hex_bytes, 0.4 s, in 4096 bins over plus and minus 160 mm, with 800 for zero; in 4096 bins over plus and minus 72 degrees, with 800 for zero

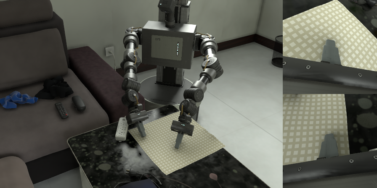R 12 1009 1203, 34 66 -67, -78 -19 -59, 0. L 181 1010 1117, -32 58 -75, -94 -7 34, 0. Camera 1026, 0 53 85, 100 0 0

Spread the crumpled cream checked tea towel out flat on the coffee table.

80D8067FB8038097FDFFF806801808800800800FFF
